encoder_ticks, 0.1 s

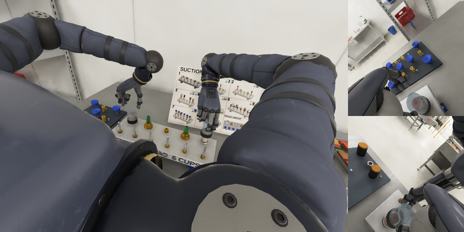R joints 101 24 -112 70 122 -111 -152, 518 -198 148, 0 0 -100, -96 -27 0, 35, tips 14 21 124, 24 71 125, 6 71 125, -10 43 56, -22 42 51. L joints 103 17 -108 89 89 -111 158, 528 135 147, 0 0 -100, 0 -100 0, 52, tips 15 -13 124, 24 -80 125, 6 -80 125, -10 -40 66, -21 -39 60. Torso joints 705. Base. Camera 20 -189 489, 81 21 -55, 30 -95 8
3202,2324,779,2839,3440,781,315,35,14,21,124,24,71,125,6,71,125,-10,43,56,-22,42,51,3217,2244,819,3062,3062,789,3842,52,15,-13,124,24,-80,125,6,-80,125,-10,-40,66,-21,-39,60,705,0,0,2048

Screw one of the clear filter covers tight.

3177,2320,780,2834,3424,799,312,20,15,40,119,23,62,123,5,61,122,-11,43,56,-21,41,52,3217,2244,819,3063,3062,789,3843,52,15,-13,124,24,-80,126,6,-80,125,-10,-40,67,-22,-39,60,705,0,0,2048
